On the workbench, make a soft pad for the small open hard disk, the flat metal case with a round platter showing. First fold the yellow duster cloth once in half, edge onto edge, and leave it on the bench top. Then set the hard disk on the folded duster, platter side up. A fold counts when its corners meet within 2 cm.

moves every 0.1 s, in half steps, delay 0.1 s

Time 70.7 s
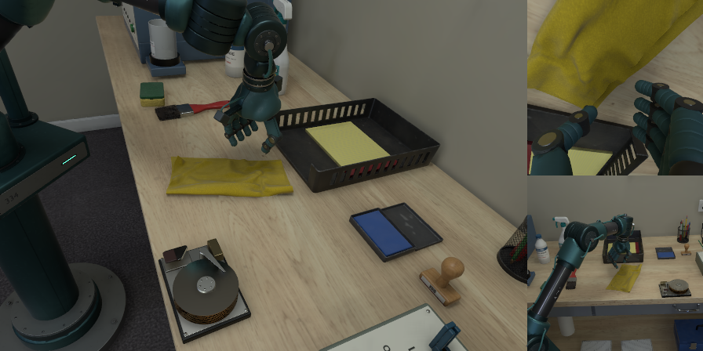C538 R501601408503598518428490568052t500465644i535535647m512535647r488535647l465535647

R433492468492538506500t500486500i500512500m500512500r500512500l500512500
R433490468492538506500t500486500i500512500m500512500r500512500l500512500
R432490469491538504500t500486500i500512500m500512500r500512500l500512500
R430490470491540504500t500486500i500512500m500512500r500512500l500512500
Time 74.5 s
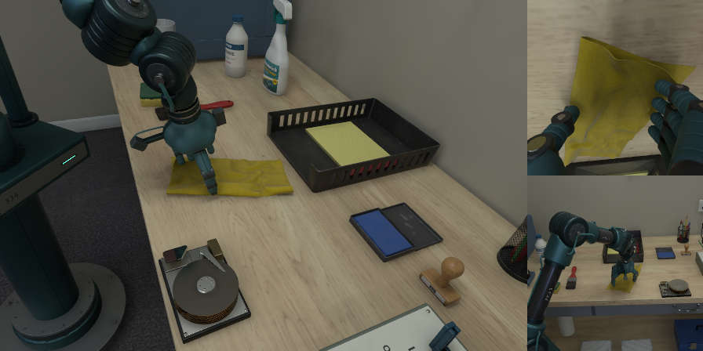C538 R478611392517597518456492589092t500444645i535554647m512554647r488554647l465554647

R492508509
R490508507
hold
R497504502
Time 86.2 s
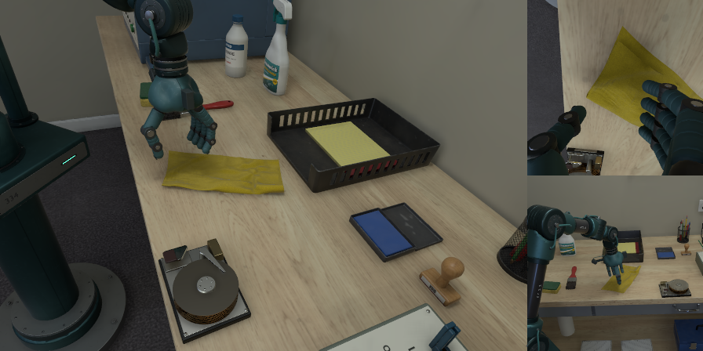C538 R466599396506599489584501553065t500455645i535538647m512538646r488539646l465538646

R505510516495542494500i500502500l500502500
R506512518496540495500
R507514520496540495500
R507516520496542495500
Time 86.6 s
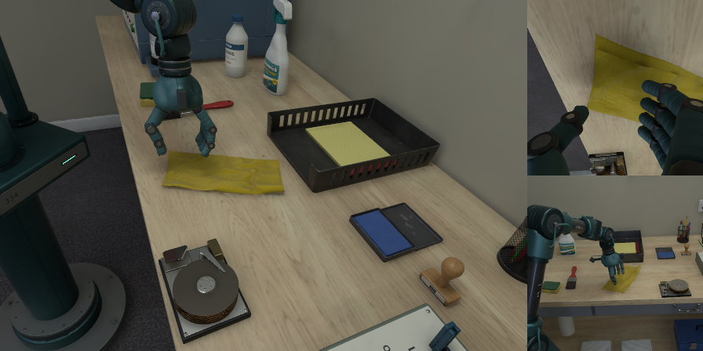C538 R467601399506599484596499527064t500457645i535539647m512539646r488539646l465539646

R506518521496540495500
R506518521496540495500
R506518518496540495500
R506516518498540494500
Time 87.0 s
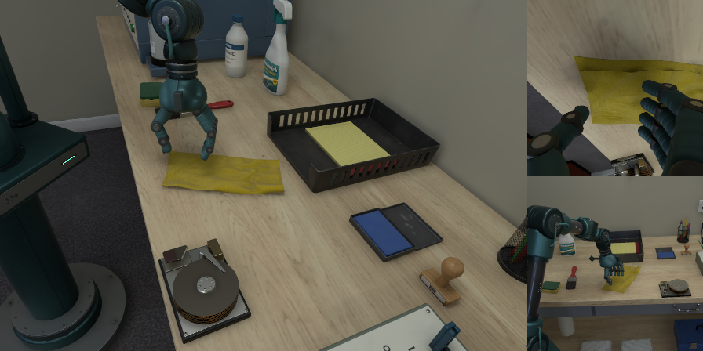C538 R468605403504598480600496499064t500457645i535540647m512540646r488539646l465539646

R505514516498534494500
R504510512498526497500
R503508508499516498500
hold
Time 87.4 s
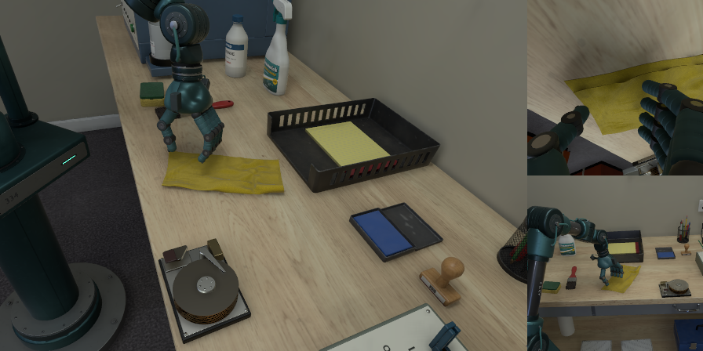C538 R469607406502598478597492477064t500457645i535540647m512540646r488539646l465539646

hold
hold
R501508502498492501500t500499500i500502500m500502500r500502500l500502500
R501516504498488501500
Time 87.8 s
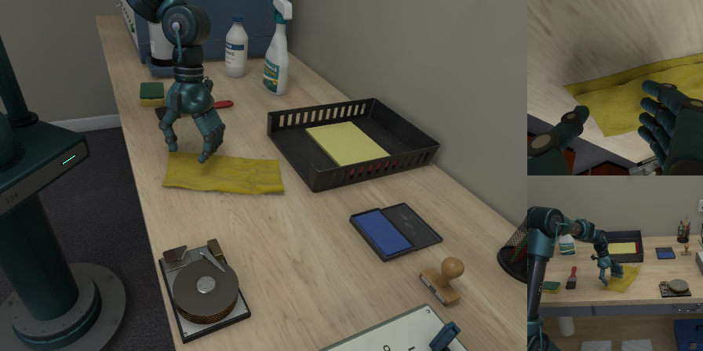C538 R469608406502597478597492477064t500457645i535540647m512540646r488540646l465540646

R502520506500488500500
R501518504500492500500
R501516502
R500514500
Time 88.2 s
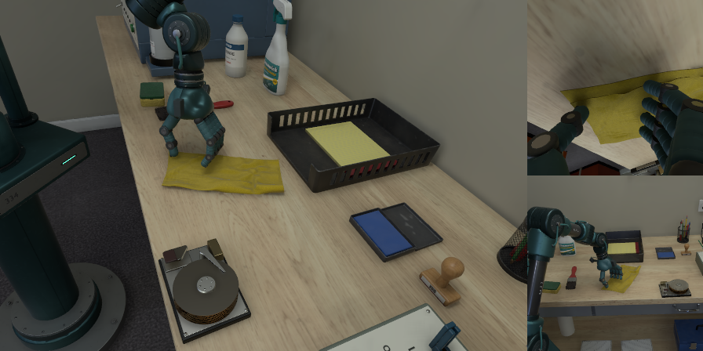C538 R470612407503597478598493483066t500457645i535541646m512541646r488541646l465541646

R500508500
hold
hold
R495506504500506500500t500496499i500504500m500503500r500504500l500504500
R492506506500512500500t500492499i500508500m500506500r500507500l500506500
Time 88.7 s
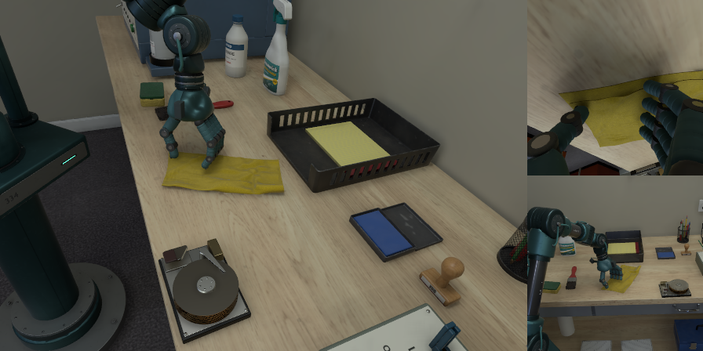C538 R469612407503597478598493482067t500457644i535542646m512542646r488542646l465542646

R490504507500514503500t500491499i500508500r500506500
R492504509500514503500t500491500i500508500
R495504506500510500500t500493500l500502500
R495504504500506500500t500498500i500505500
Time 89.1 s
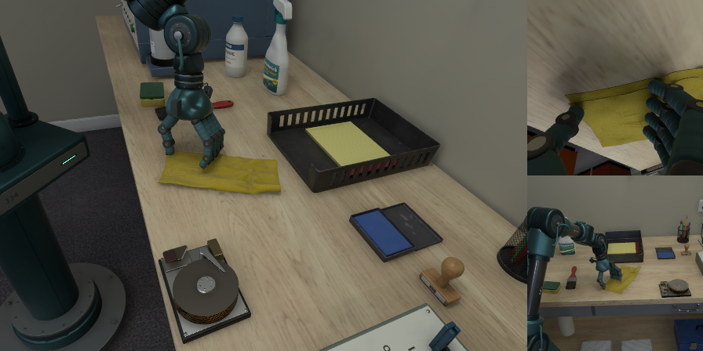C538 R468613409501597478596493474080t500449644i535548646m512547646r488547646l465547646

Ri500504501
Rt500500501
hold
Rt500500501i500502501
hold
R500502500500500497500i500501500
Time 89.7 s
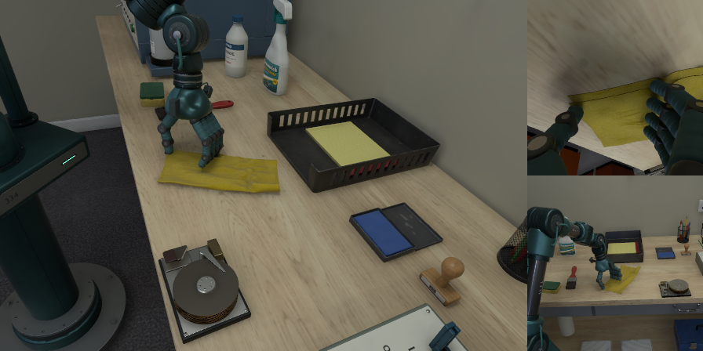C538 R468612409501598478596493473079t500450645i535549647m512547646r488547646l465547646

R499498498500500490500
R497494500499500486500t500501500
R497488500499502486500i500498500
R499484498
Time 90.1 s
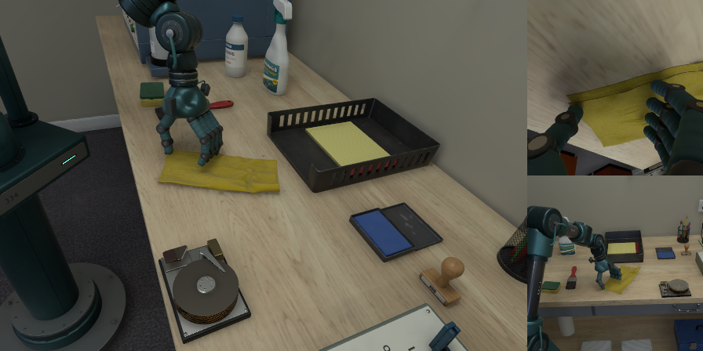C538 R467611409508597478595486472079t500450645i535550647m512547646r488547646l465547646

R500476500500500500500
R500478500501500504500
hold
hold
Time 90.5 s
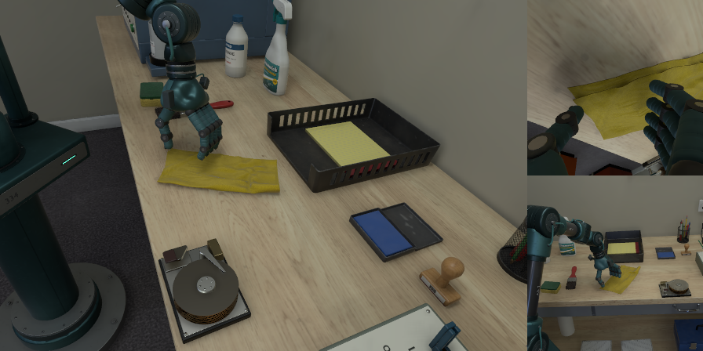C538 R467607409507597478595487472079t500450645i535548647m512547646r488547646l465547646

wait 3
R507494490502494503500t500497500i500503500m500504500r500504500l500504500
R513486478505486504500t500493500i500507500m500508500r500507500l500507500
R519478466509478506500t500490500i500510500m500511500r500510500l500510500
R523472458513474508500t500487500i500511500m500511500r500511500l500511500
